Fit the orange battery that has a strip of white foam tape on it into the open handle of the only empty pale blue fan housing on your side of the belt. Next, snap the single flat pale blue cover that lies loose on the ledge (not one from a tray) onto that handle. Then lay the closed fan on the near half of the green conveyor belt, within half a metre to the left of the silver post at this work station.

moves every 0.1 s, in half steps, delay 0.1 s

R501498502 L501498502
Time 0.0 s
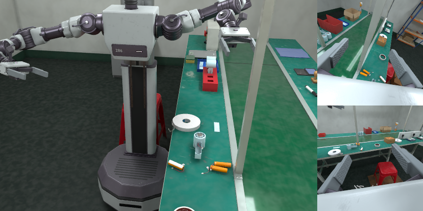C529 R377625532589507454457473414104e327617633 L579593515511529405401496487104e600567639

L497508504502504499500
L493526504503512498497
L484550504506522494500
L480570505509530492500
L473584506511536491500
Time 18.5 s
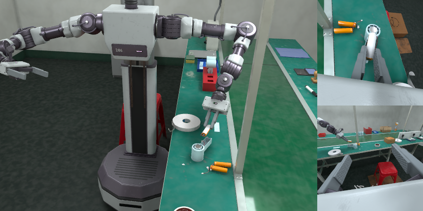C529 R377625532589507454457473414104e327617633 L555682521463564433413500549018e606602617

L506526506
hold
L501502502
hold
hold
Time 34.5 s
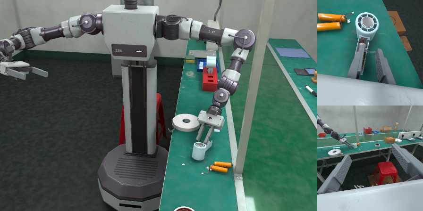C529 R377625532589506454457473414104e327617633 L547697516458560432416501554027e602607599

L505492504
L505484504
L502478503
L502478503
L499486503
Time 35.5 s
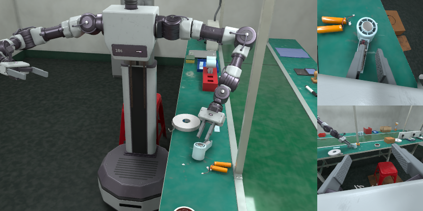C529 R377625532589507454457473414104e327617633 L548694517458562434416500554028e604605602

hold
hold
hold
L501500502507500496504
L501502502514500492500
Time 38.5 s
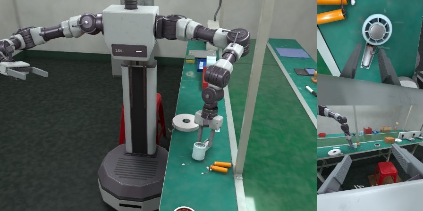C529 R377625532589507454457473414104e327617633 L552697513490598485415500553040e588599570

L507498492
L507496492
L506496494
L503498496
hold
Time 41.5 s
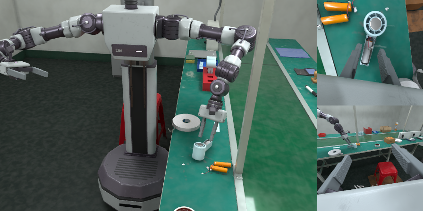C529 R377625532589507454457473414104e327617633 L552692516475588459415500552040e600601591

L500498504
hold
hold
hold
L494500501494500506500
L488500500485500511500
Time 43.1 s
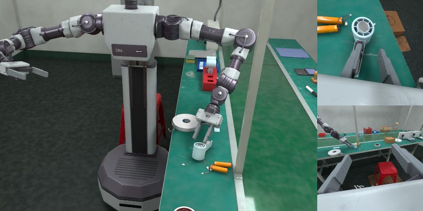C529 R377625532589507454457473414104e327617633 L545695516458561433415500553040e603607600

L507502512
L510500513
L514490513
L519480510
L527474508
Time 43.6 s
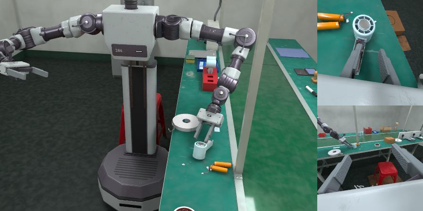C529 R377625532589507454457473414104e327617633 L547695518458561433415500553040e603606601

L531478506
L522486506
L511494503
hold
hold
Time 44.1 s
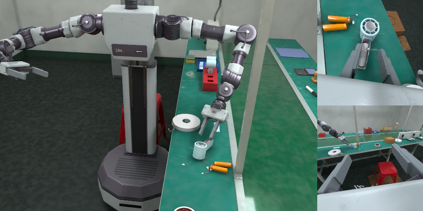C529 R377625532589507454457473414104e327617633 L552692519458561433415500553040e605604607

hold
L497500499505500497500
L495502498512500493500
L491502496520502486500
L490506499527502483500
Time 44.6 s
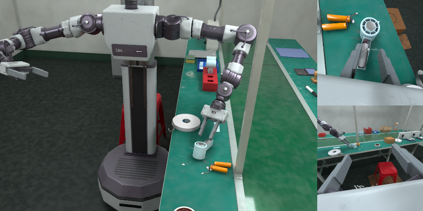C529 R377625532589507454457473414104e327617633 L551692519459566436415499553040e605603606

L489506497530502481500
L490508499532500480500
L490508499533500477500
L490508499533500477500e472490417
L493506499533500477500
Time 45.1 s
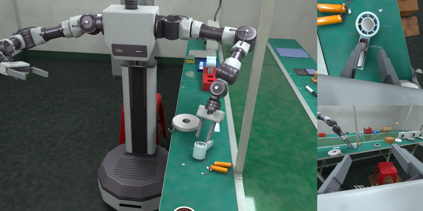C529 R377625532589507454457473414104e327617633 L549694518471585455416500554040e602603596

L493504499534500479500
L494504501532500480500
L492504502529500482500
L495506503523502485500
L494508501516502488500
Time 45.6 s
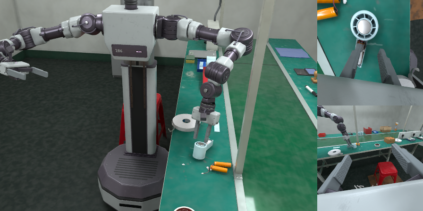C529 R377625532589507454457473414104e327617633 L547695518486597478416500554040e593600577

L497514502510500494500
L498516501
L503512505
L504506507
L506502510
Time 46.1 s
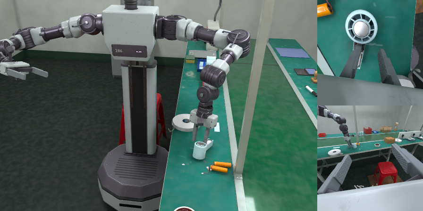C529 R377625532589507454457473414104e327617633 L547698518489598485416500555040e588600570

L507502512
L509502511
L507502512
L507502512
L507500512
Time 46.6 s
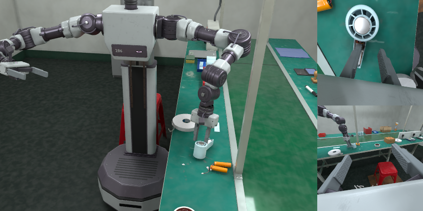C529 R377625532589507454457473414104e327617633 L548699520490598484416500555040e590601572

L508492509498500501500
L506484506497500502500
L505482502490500506500
L505486502481500511500
L508490502475500516500
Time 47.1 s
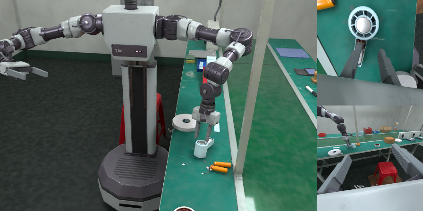C529 R377625532589507454457473414104e327617633 L549697521487597480416500555040e592600576

L511488503471500521500
L510488501467500523500
L510486501466500521500
L510486501466500521500
L510486501466500521500
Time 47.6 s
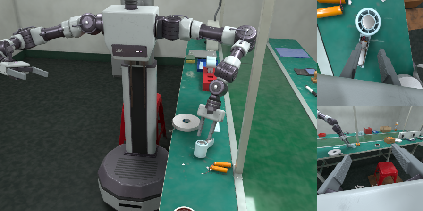C529 R377625532589507454457473414104e327617633 L551694521473586458416500555040e601602595

L510488501470500519500
L508488502473500517500
L506490503480500514500
L505494504485500511500
hold
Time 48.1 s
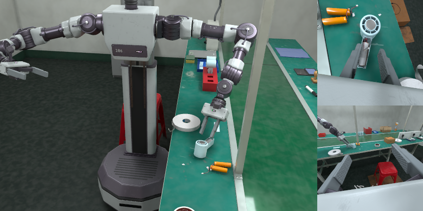C529 R377625532589507454457473414104e327617633 L553692521461570441416500554040e605602608

L501498502
hold
hold
L509498520500494500500
L521496541500488500500
L535494570500478500500
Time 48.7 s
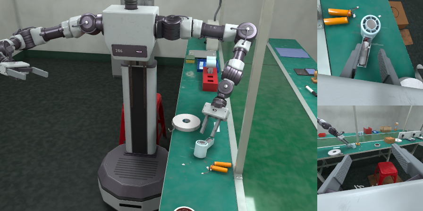C529 R377625532589507454457473414104e327617633 L554692523462569439415500553040e605602609

L543490588500474500500e506480588
L548490602500470500500e504478601
L551490607500468500505e499474604
L555492609500466500500e491472602
L554494605500468500500e486472597
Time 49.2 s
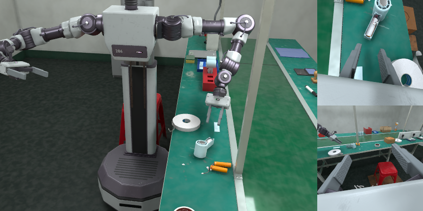C529 R377625532589507454457473414104e327617633 L565690545477570432405500532044e607597630

L546516589500472500497e489490570
L534532564500478500500
L519542530
L511540508500494500500e509518467
L503524496e507512468
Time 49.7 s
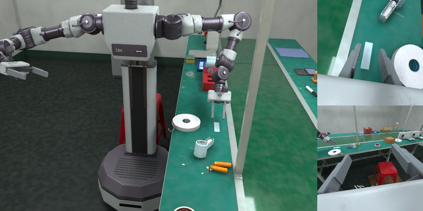C529 R377625532589507454457473414104e327617633 L574695561490570429401500514042e605595643

Le502506478
hold
hold
L501500502
L500506500500500500497
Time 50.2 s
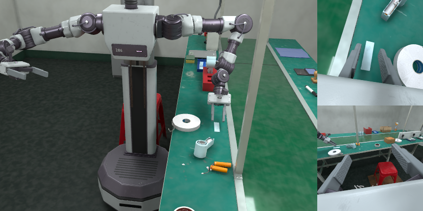C529 R377625532589507454457473414104e327617633 L574697560490570429401500513042e606597639

L501518497e509508458
L500530496497500499495e508512424
L499534494e508516408
L497530495500498500500e503518423
L497522499500498500500
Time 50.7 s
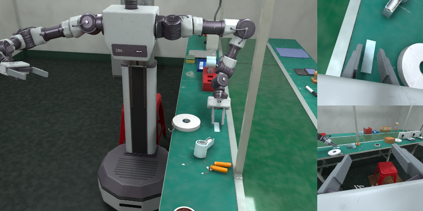C529 R377625532589507454457473414104e327617633 L574703559490569428401500514036e607599628

L499512503
L500506504
L499502503500500500503
L499502503500500500503
L499504503500500500463
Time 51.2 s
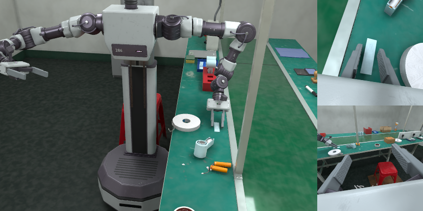C529 R377625532589507454457473414104e327617633 L574705559491569428401500512039e607601621

hold
hold
L501502502
hold
hold
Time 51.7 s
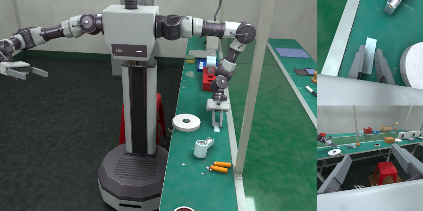C529 R377625532589507454457473414104e327617633 L573705559491569428401500513025e607601620

hold
hold
L500478500500502500500
Re500500500 L498454497498506501500e502462552
L491424489497512502500e498440565
L486414478493520504500e496436558
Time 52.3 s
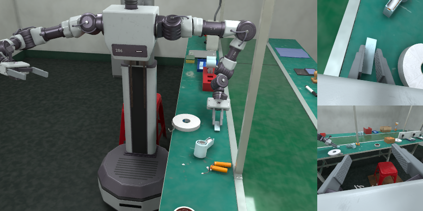C529 R377625532589507454457473414104e327617633 L573702558490569428401500514024e607598625

L478426448489528504500
L471458424487534505500
L465482405485536506500
L464494403485538506500
L464498412487534505500
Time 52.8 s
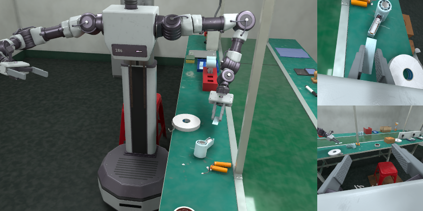C529 R377625532589507454457473414104e327617633 L568688545472562427407499535024e607592628

L470502425489530504500
L480512452492520502500
L491522475
L499520494
L500508500498500501500
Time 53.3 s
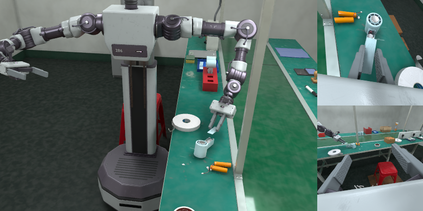C529 R377625532589507454457473414104e327617633 L562691530455555430416500554024e606600615

hold
hold
hold
L495500496497498495500
L491498491494498490500
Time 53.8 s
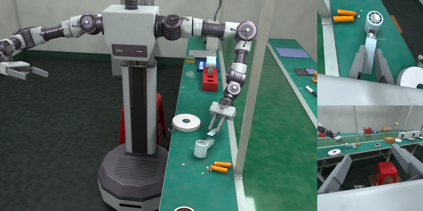C529 R377625532589507454457473414104e327617633 L562692529454555430416500554024e606601614

L482498485488496484500
L480498481485494477500
L476498477483494473500
L477498476483494473500
L478500478485494477500
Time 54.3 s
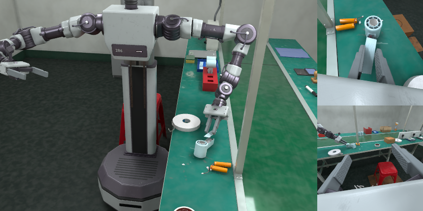C529 R377625532589507454457473414104e327617633 L557692525466553423416520550024e605603611

L481504483486494480500
L485510486490496487500
L490514487
L495512491
L503506496
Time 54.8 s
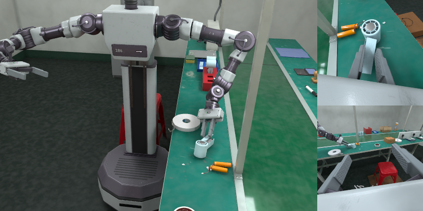C529 R377625532589507454457473414104e327617633 L554694520475550417417533546024e604609604

L506500499
L508498498
L505500497501500502500
L504500495504502507500
L503500496509504516500
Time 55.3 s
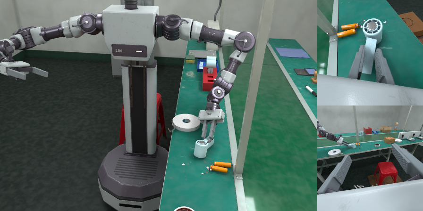C529 R377625532589507454457473414104e327617633 L555695520474551418417533546024e603610603

L503502498514506522500
L502502499516506525500
L499502498516506525500
L499502498516506525500
L500502500516506525500
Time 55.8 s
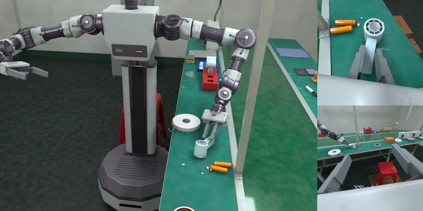C529 R377625532589507454457473414104e327617633 L555695518461554425415512552024e604607605

L500500500512504516500
hold
L499498503
L499498503
hold
L498502501
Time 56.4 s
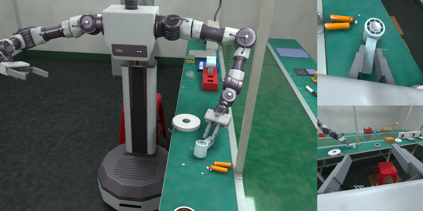C529 R377625532589507454457473414104e327617633 L555695518455555430416500554024e604607605

L499508503
L499512503
L499516503
L499520503
hold
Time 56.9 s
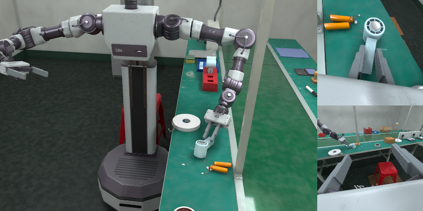C529 R377625532589506454457473414104e327617633 L554696518455554429416501554024e604607604

L501522502
hold
L501524502
hold
hold
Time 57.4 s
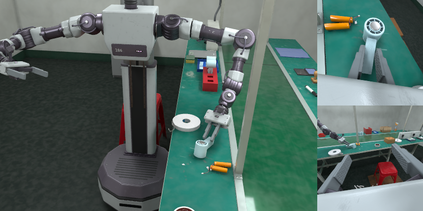C529 R377625532589506454457473414104e327617633 L554696518454553428416501554024e604608603

hold
L501500502503500498500
L500496504
L500486504
L499478507
L501476506
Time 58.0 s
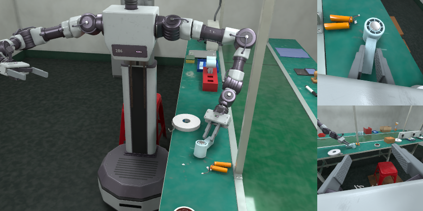C529 R377625531589507454457473414104e327617633 L554695518455555429416500554024e604607605

hold
hold
hold
hold
hold
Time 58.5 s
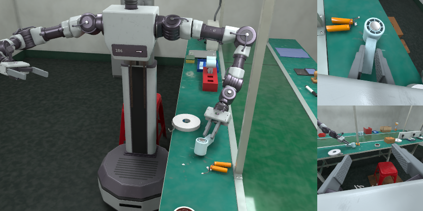C529 R377625532589507454457473414104e327617633 L555693519455554429416500554024e605605606

hold
L503478501500496500500
L509458500500492500500
L531444498498480501500
L558452502498472501500
L582468502499464503500
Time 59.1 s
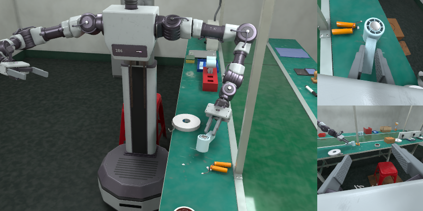C529 R377625532589507454457473414104e327617633 L557687519459554427413501549024e606602610

L593488503501462502500
L598498502500460500500
L597500505500460500500
L595496506500460500500
L597496505500460500500
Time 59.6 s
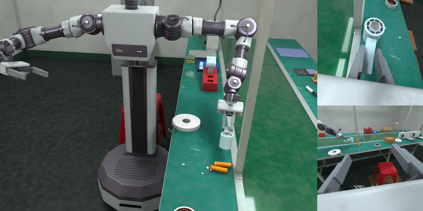C529 R377625532589507454457473414104e327617633 L580683519485555417401499517024e607597618

L598498507499460498500
L599500509499460498500
L597500510500460500500
L595502506498462501500
L586516507498464501500
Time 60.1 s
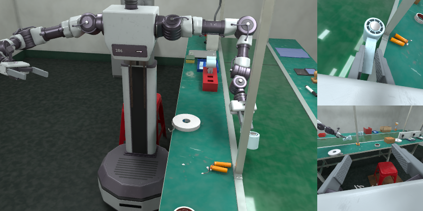C529 R377625532589507454457473414104e327617633 L601683520510555417401500488024e607596619

L573532507499468498500
L545548507
L519558505500492500500
L502550503500498500500
L497534504500498500517
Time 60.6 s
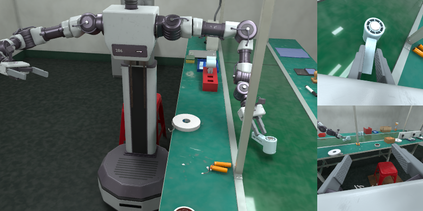C529 R377625532589507454457473414104e327617633 L616692521527554420405499468024e606601614

L497514502
hold
L499500503
hold
hold
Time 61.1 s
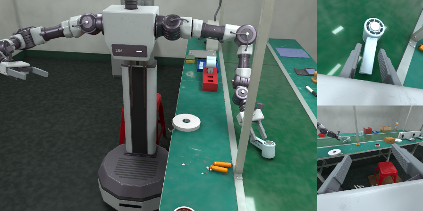C529 R377625532589507454457473414104e327617633 L615696521528554421406499467041e605604611

hold
hold
L497482504500500500504
L496464509500500500514
L491442525
L487432542500500500523e508458567
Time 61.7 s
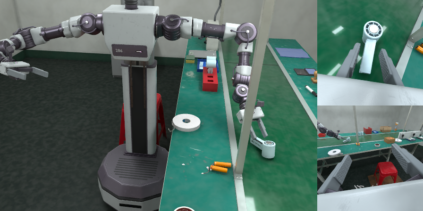C529 R377625532589507454457473414104e327617633 L615693522528555421406499467051e606602613

L483422555e504452585
L480422559500502500517
L480430557
L482442549500500500508
L487454537
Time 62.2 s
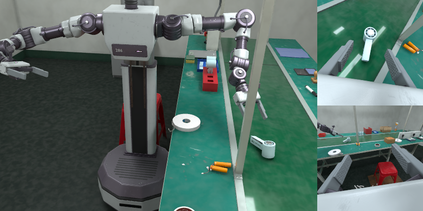C529 R377625532589507454457473414104e327617633 L611674536528555421406500467083e606588634

L493468525
L496484514
hold
hold
hold
L505514488497502504492
